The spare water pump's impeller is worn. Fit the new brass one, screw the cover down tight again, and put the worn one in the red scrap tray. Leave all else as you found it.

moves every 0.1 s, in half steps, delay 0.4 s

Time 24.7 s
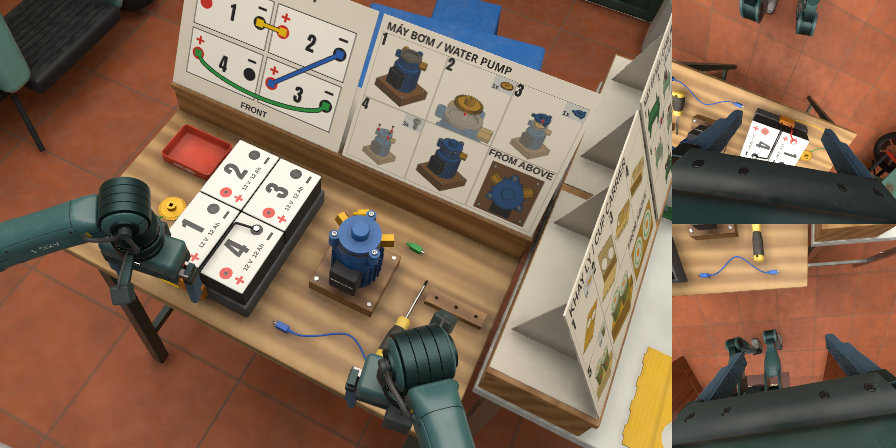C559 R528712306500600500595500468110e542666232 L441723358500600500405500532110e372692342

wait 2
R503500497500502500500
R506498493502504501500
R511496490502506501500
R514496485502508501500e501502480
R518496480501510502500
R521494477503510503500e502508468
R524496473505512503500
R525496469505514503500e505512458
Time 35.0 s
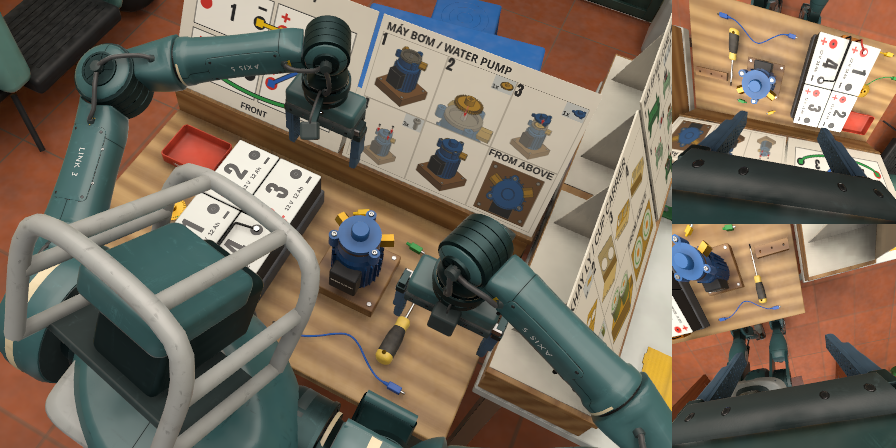C559 R543701332500600500588500453110e591668278 L506705407500600500412500547095e434666407

L544546466
L542548466500500500496
L542550466
L540552467500500500496
L535550468
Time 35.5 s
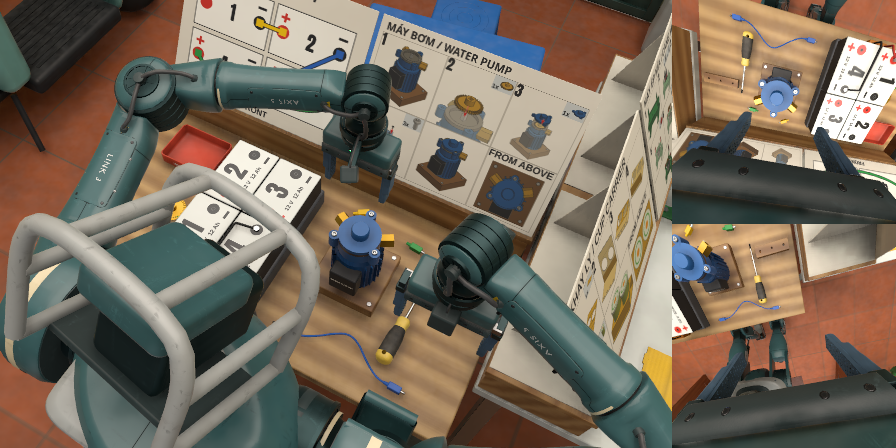C559 R543701332500600500588500453110e591668278 L518716399500600500412500547087e444670405

L531552469498502499496
L531554469
L529556470498502499496
L529556468
L527560468498502499497
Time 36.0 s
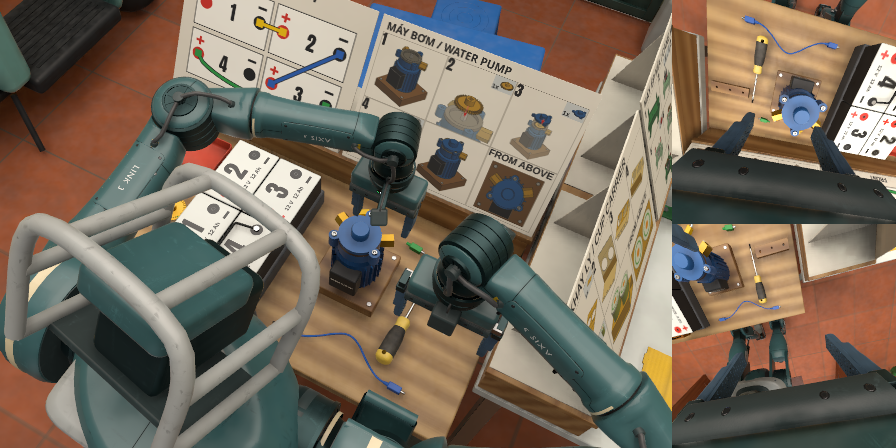C559 R543701332500600500588500453110e591668278 L529729390499600500412499547079e455676402

L525562467498502501500
L522564471498502501496
L520564470
L518566470498502499496
L515564473498502501500
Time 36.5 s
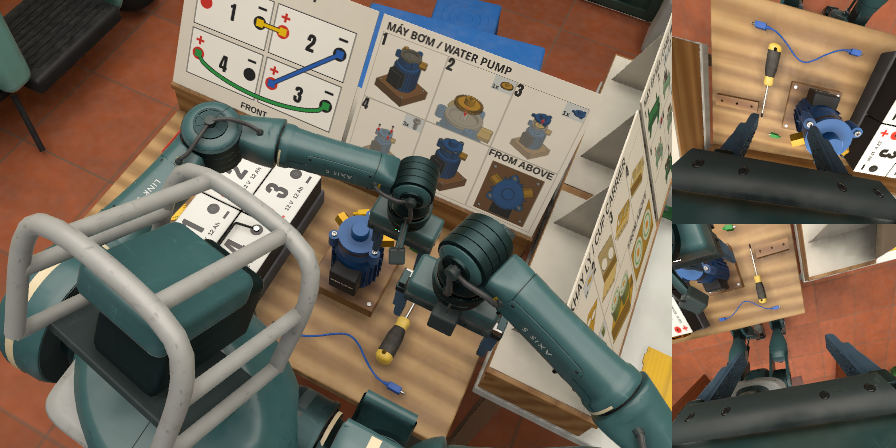C559 R543701332500600500588500453110e591668278 L537746381499600498413500549068e466686396

L512556476498502501496
L509542482
L507528489
L503514495
hold
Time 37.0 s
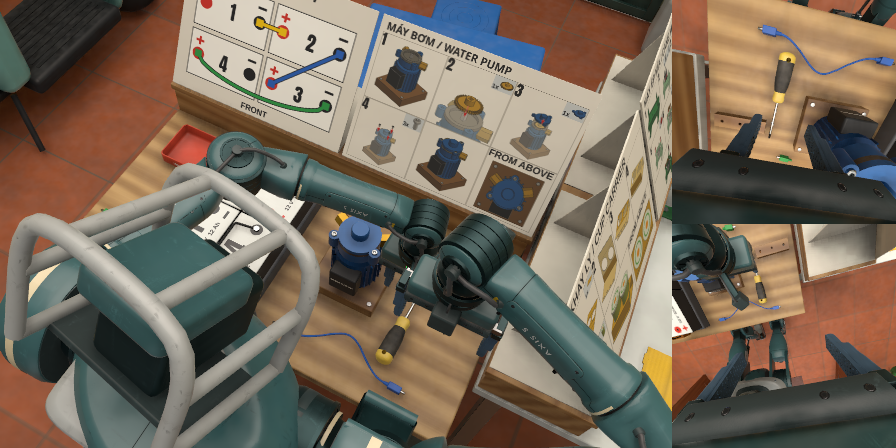C559 R543701332500600500588500453110e591668278 L542762374498600496413500550060e471695392

hold
L500506500500500500503
L500514500500500500497
L499526498
L499534498500502500492
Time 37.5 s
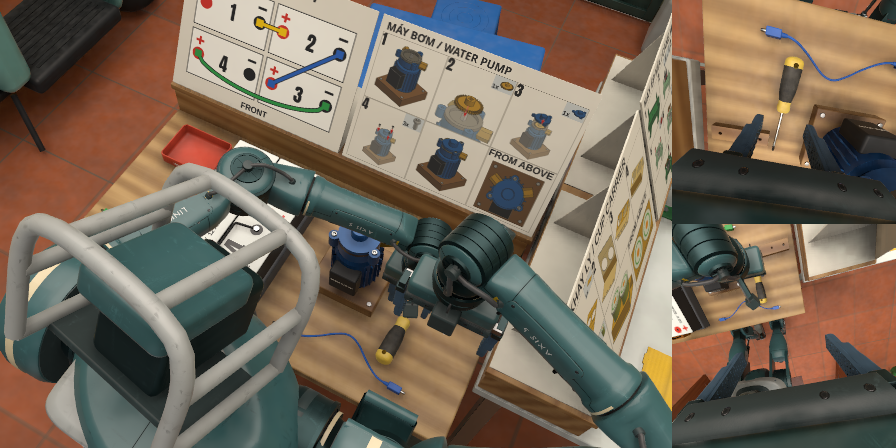C559 R543701332500600500588500453110e591668278 L544769371497600496414500550056e473699390

L501540498
L499544498
L499546498
L499546496500500500497
L501542496
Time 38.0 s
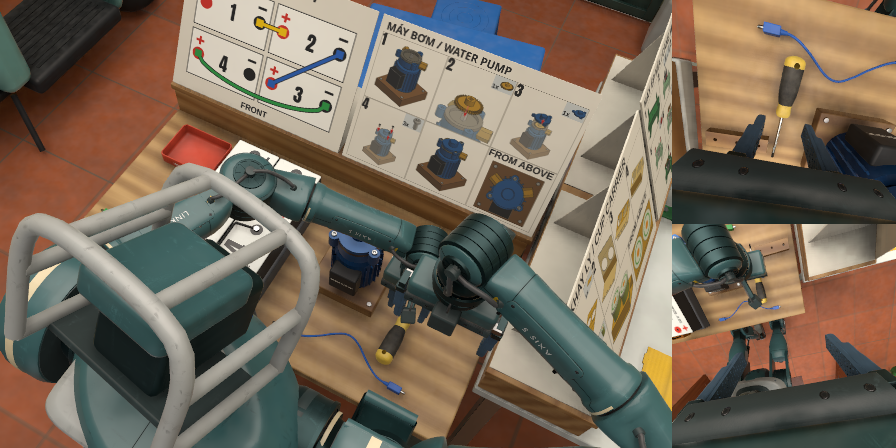C559 R543701332500600500588500453110e591668278 L543775370497600496414500551051e474701389

L501536496
L500526500
L500518500
L500510500
L501504498498500499503
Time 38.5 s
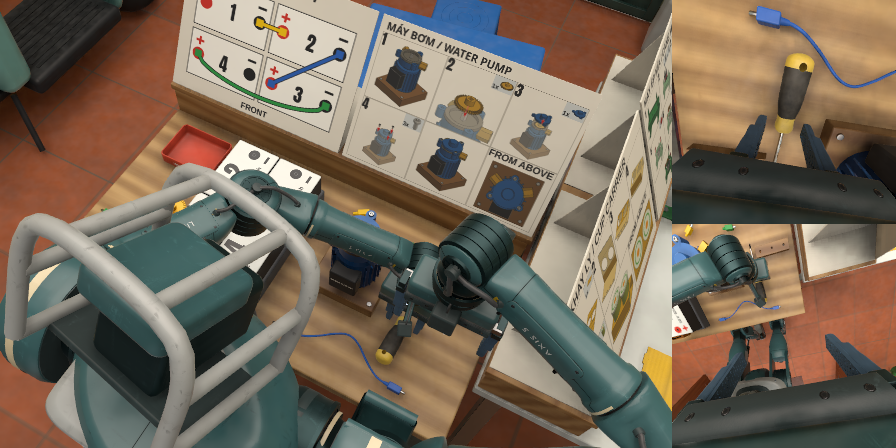C559 R543701332500600500588500453110e591668278 L543786370497600496414500551048e475708386

hold
L500498500500500500495
hold
hold
hold
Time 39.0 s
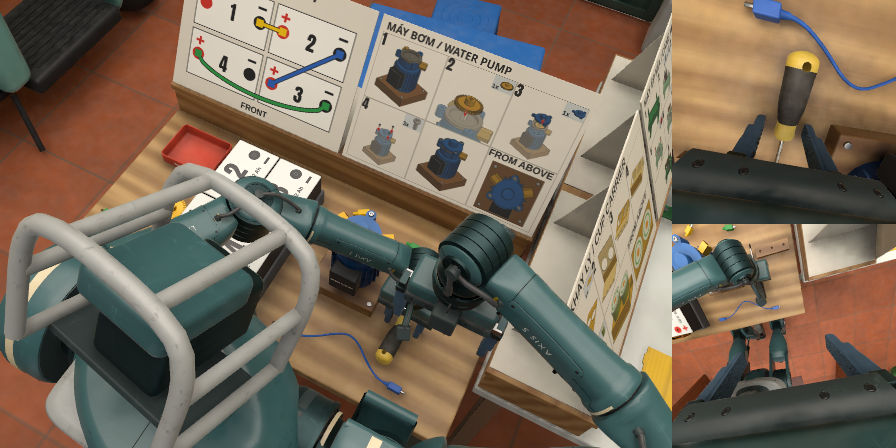C559 R543701332500600500588500453110e591668278 L543790369497600495414500551051e475711385

L500502500
L500506500
L500508500
L500508500
L500508500
L500500500
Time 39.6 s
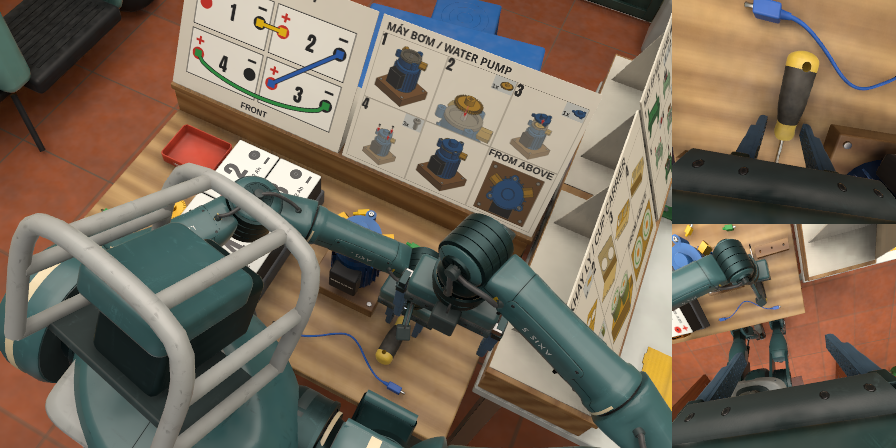C559 R543701332500600500588500453110e591668278 L543790369497600495414500551046e475711385

hold
hold
hold
hold
hold
L498498499500500500490
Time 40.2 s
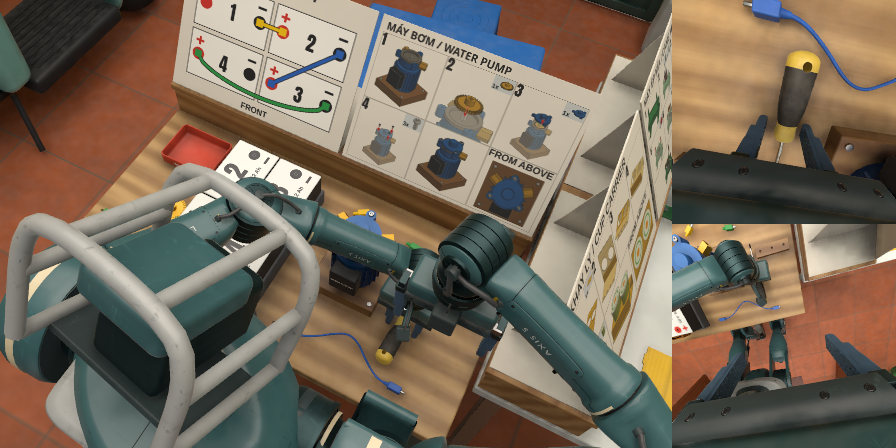C559 R543701332500600500588500453110e591668278 L543791369497600495414500551046e475711385

L498498499500500500460
L498498501500500500460
L499498502500500500465
L500500500
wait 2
L500488500
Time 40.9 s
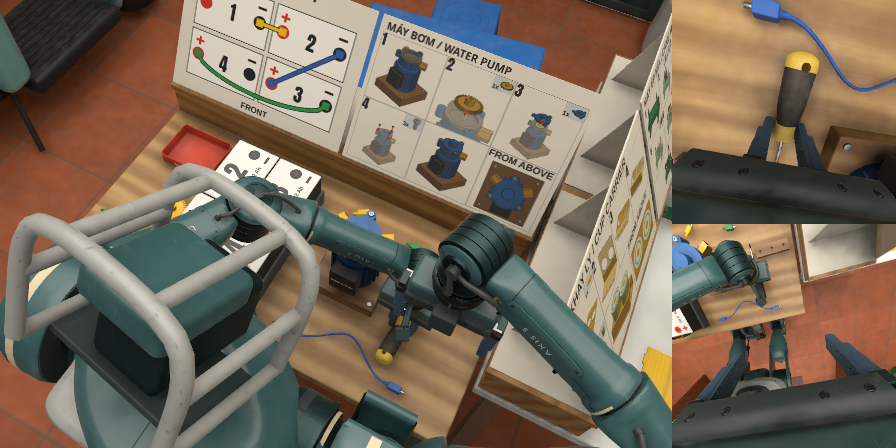C559 R543701332500600500588500453110e591668278 L543790369497600495414500551027e475711385

L502474499
L504456499
L504442499
L502428499498498499500
L499422498494494498500
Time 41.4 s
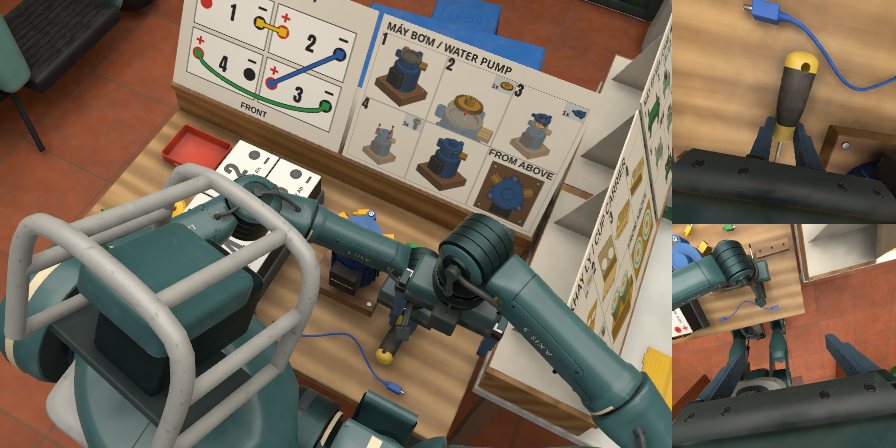C559 R543701332500600500588500453110e591668278 L543789369497600495414500551026e475711385

L495414495488490497500
L494408490485488496500
L491410487483488495500
L489420487481486495500
L488438491480484497500
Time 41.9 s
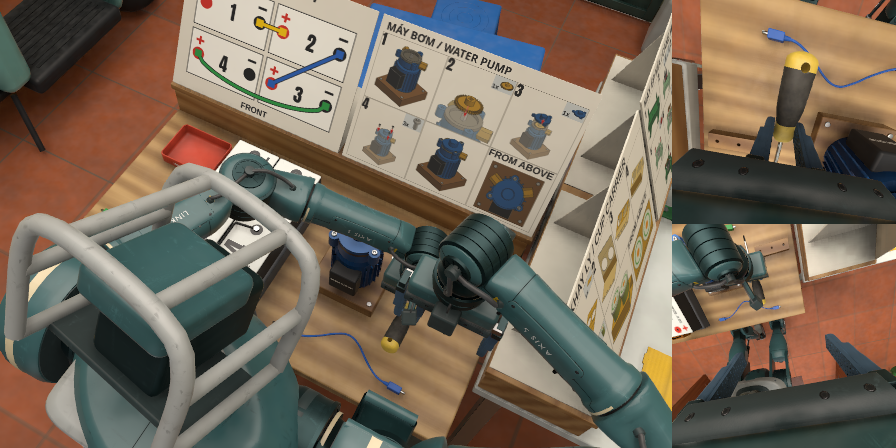C559 R543701332500600500588500453110e591668278 L543771369499600492413502549026e473702389

L492456492478484496500
L494470492477482494500
L496476493475480493500
L496476493473480493500
L496476491473480493500
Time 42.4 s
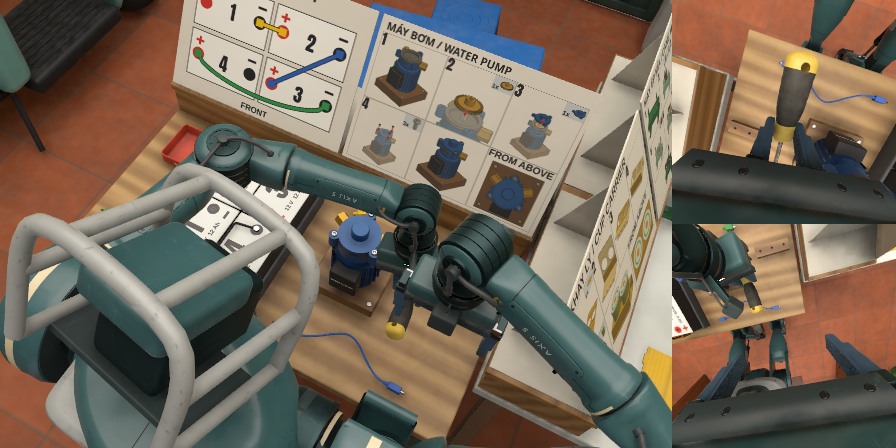C559 R543701332500600500588500453110e591668278 L541751366505597476407513535026e466694396

L496478493473480493500
L497478495473480493500
L497480495475480491500
L497480495475480493500
L497480495475480493500
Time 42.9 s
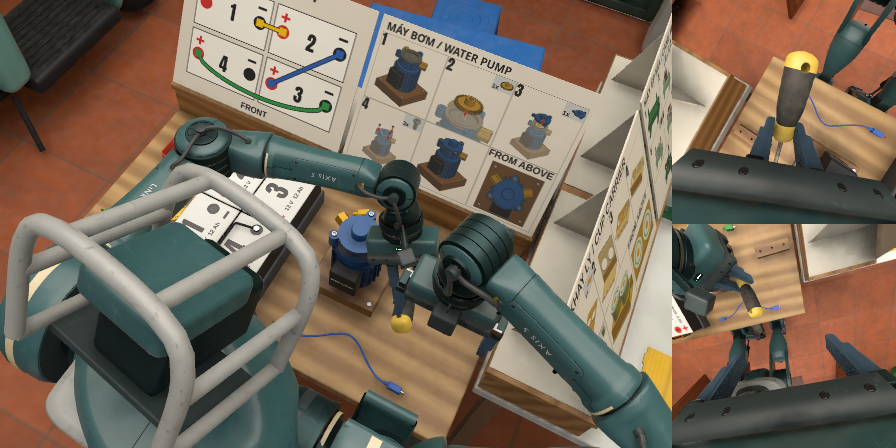C559 R543701332500600500588500453110e591668278 L540744364517588456404525513026e458697402

L499480496473480493500
L499480498473480493500
L499482498473478493500
L499482498475478493500
L497482497473480493500
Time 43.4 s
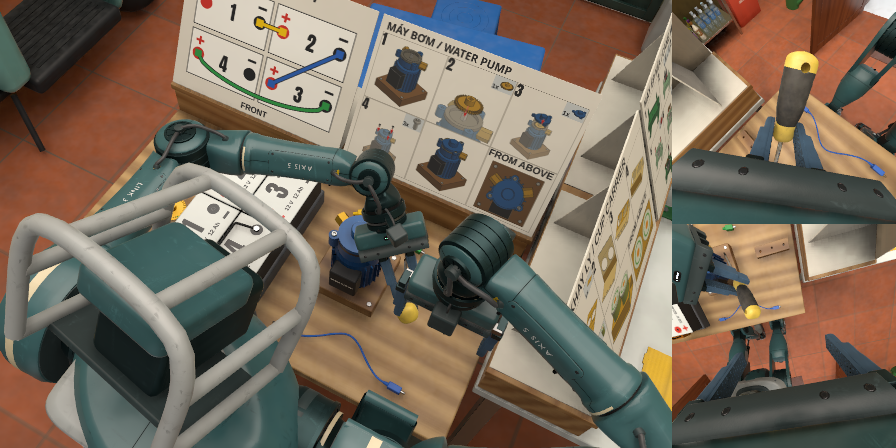C559 R543701332500600500588500453110e591668278 L539738363534573440407533486026e446705407

L498484499473480491500
L498486499475480491500
L498484499475480493500
L498486499473480493500
L498486501473480493500
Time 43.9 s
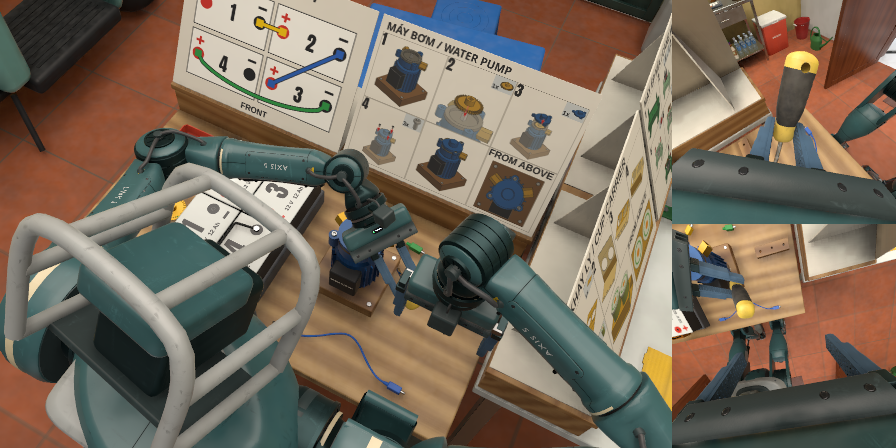C559 R543701332500600500588500453110e591668278 L538734362549556433413532463026e439711409

L498488501473480493500
L499488502473480493500
L499488502475480491500
L499488504475480493500e469522494
L499490504473480493500
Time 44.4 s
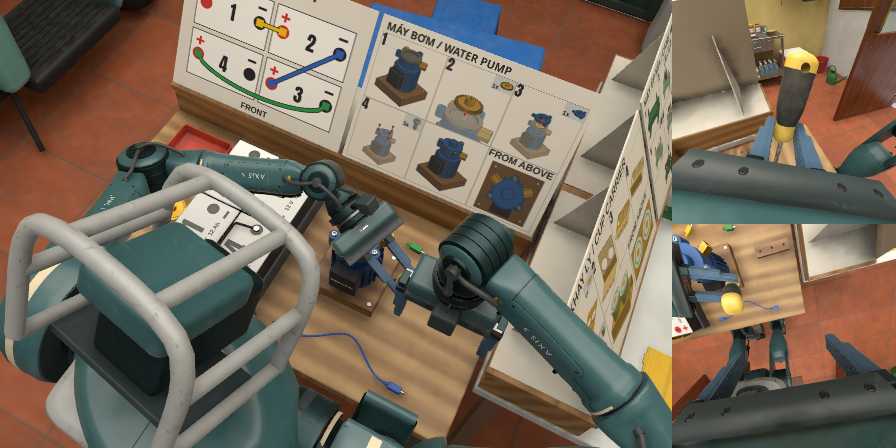C559 R543701332500600500588500453110e591668278 L538730362565536433424526440026e429720408

L499492504473480493500
L499494504475480491500
L499494504477480494500
L499494504479482494500
L499494502483488495500
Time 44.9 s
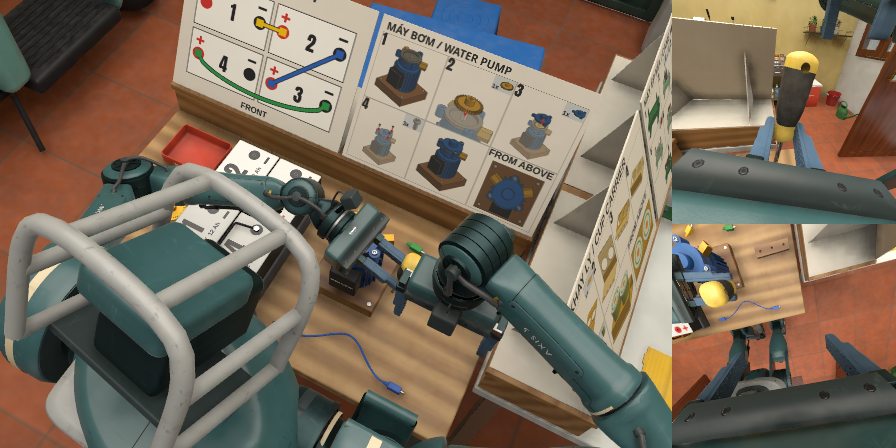C559 R543701332500600500588500453110e591668278 L538727363579515441439514422026e421727406

L499498502489492495500
hold
hold
hold
R497500510500500500491
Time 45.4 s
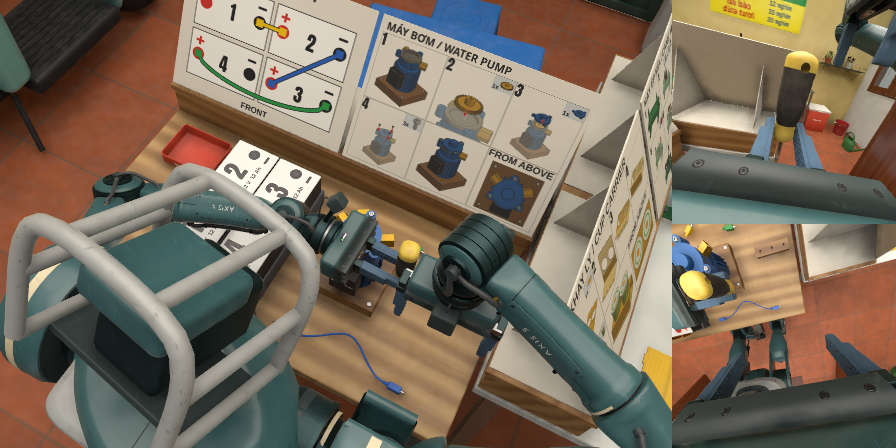C559 R543701332500600500588500453110e591668278 L537726364588500452452500412026e416735402

R494500523500500500482
R491500541
R488500553500500500486
R485500564
R483500570500500500491
R483500572e481478563
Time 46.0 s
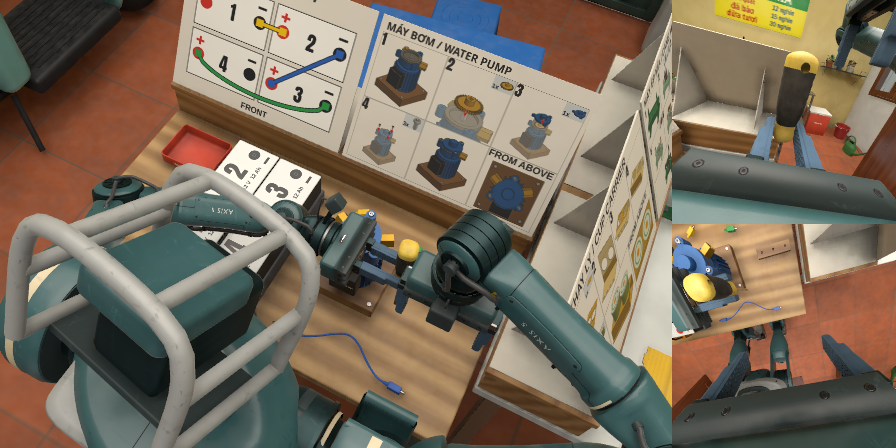C559 R542701335500600500588500453092e591666283 L537726364588500453453500412026e415735402

R483500572502500501491
R484500566
R486500558500500500490
R490500545
R492502531
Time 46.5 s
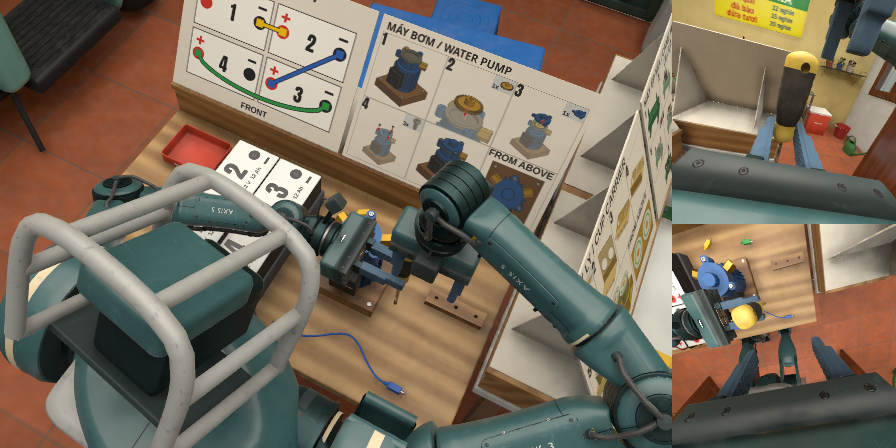C559 R538701353500600500588500453070e586661300 L537726364588500453453500412026e416735402

R496502514502500499500
R499500504
hold
hold
R500506500500500500503
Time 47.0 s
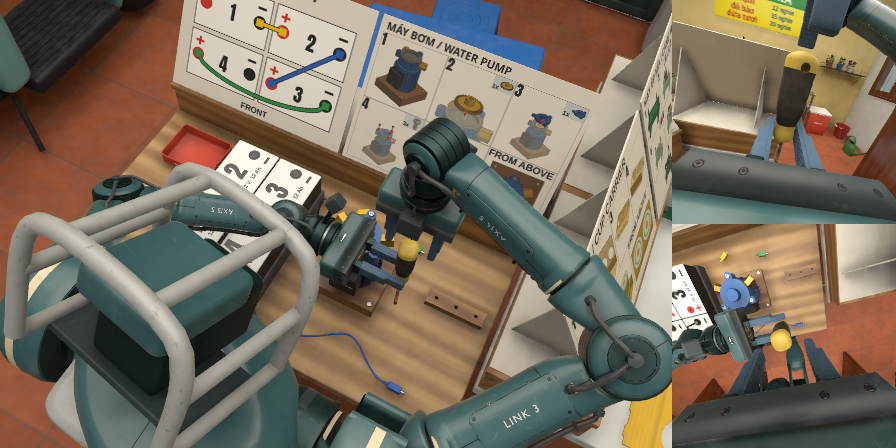C559 R535701365500600499588500453055e583660309 L537726364588500453453500412026e415735402

R500514500500500500496
R502524501
R502534501499500502495
R500540500e507512498
R500544500500500500497
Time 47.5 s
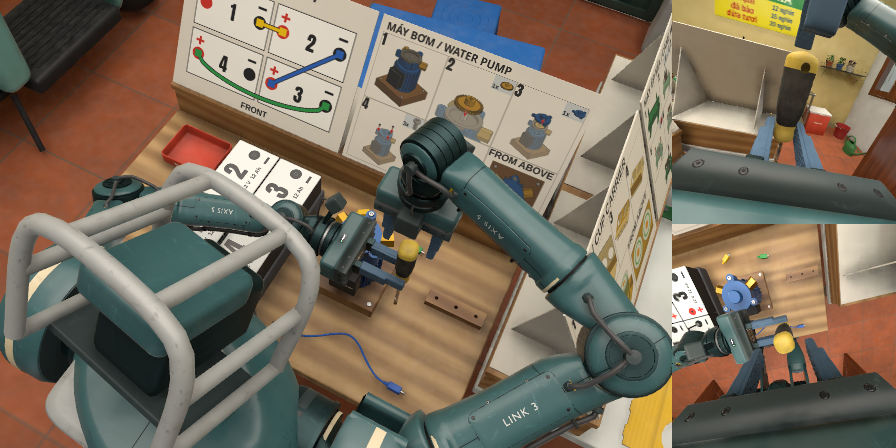C559 R535703365501600500588500453054e583661309 L537726364588500453453500412026e415735402

R500544500 L498498499
R500544500
R500542500
R500538500500500500496
R500528500
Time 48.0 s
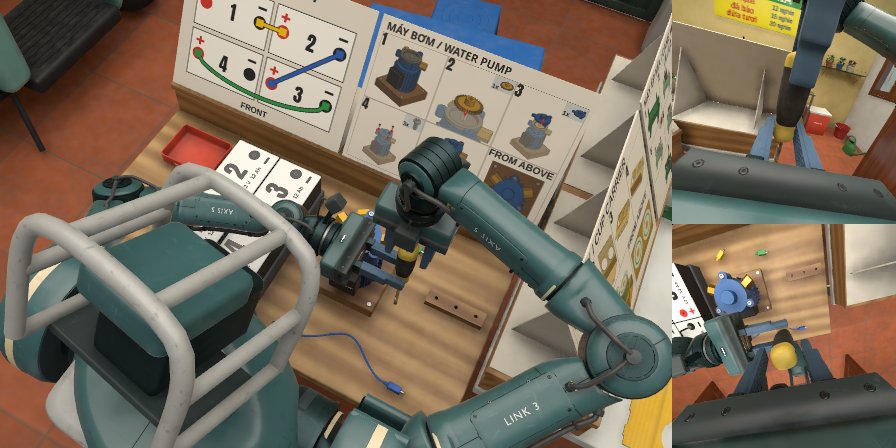C559 R535713365500600500588500453046e585665309 L537726364588500453453500412026e415735402

R500518500
R500508500
hold
hold
R500500500500500500460
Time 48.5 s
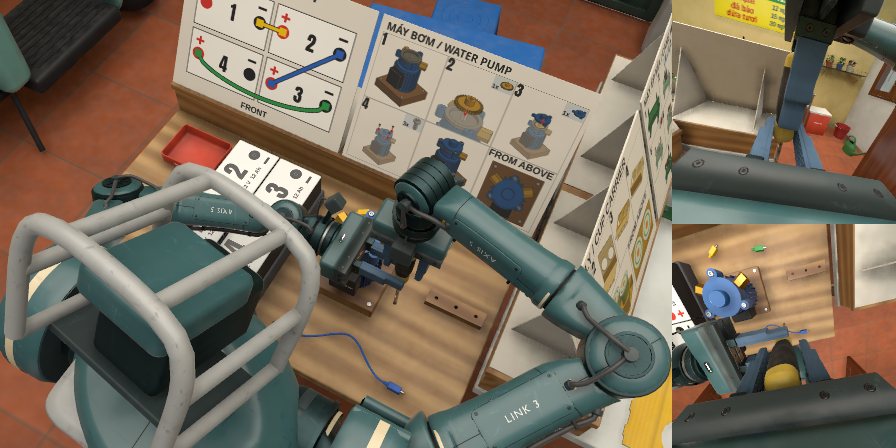C559 R535722365500600500588500453042e586668310 L537726364588500453453500412026e415735402

R500500500500500500460
R500500500500500500462
hold
hold
hold
L500500500500500500524
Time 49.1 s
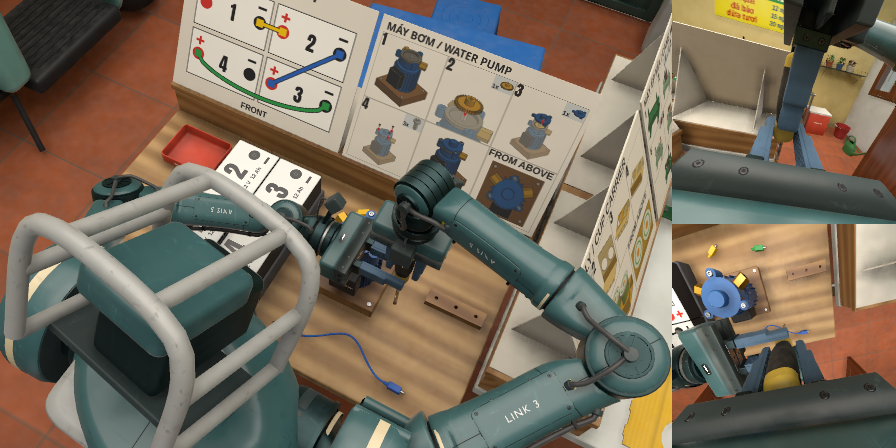C559 R535722365500600500588500453029e586669310 L537726364588500453453500412026e415735402

hold
hold
hold
hold
hold
hold
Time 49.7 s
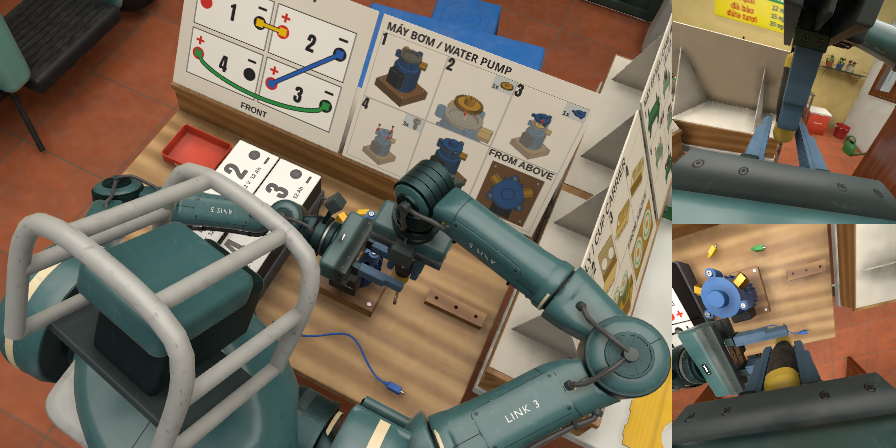C559 R535722365500600500588500453029e586669310 L537726364588500453453500412038e415735402

hold
L491500504
L479500509
L464500517
L456500526500500500505
L449500530
R500498500 L446500533500500500508
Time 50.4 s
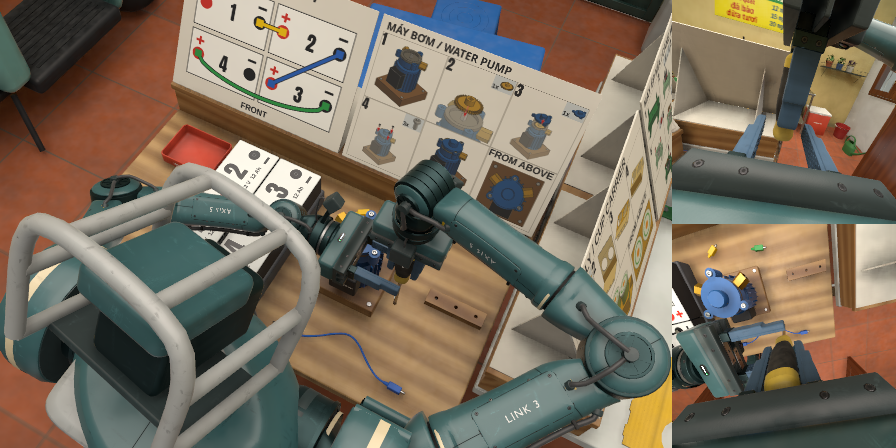C559 R535722365500600500588500453029e586669310 L536726365588500453453500412050e415735402

R500490500 L443502536
R499480502 L446502539500500500506
R499468504 L447502542
R498460506e492478500 L451502545500500500507
R497466510 L452502549
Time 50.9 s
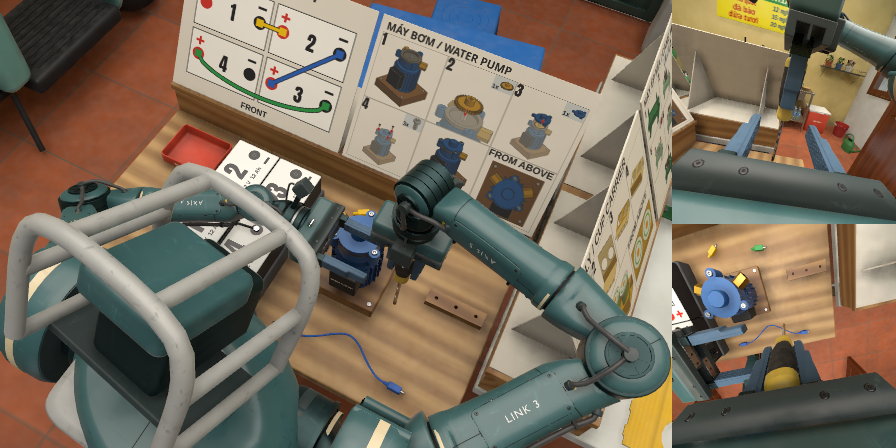C559 R535722365500600500588500453029e586668310 L521726373588500453453500412062e399736398

R496478514 L453504552498500499507
R493492519 L457506553
R491498525 L458506555500500500507
R490500530 L460506558
R488500538 L461508562500500500506
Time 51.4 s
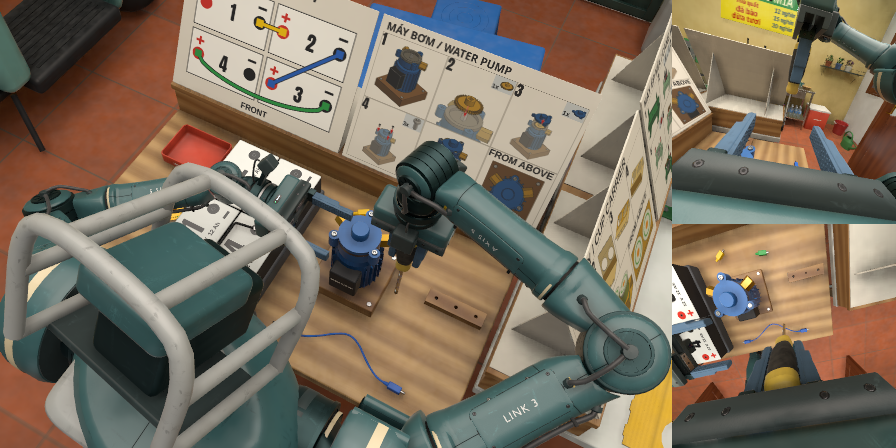C559 R535714367500600500588500453029e584665310 L509727384588500453453500412080e389736395

R484500545 L463508562
R483502549502500501500 L466508565500500500507
R482502551 L469508562e498488508
R483500549 L475506555500500500507
R485500540 L482504543
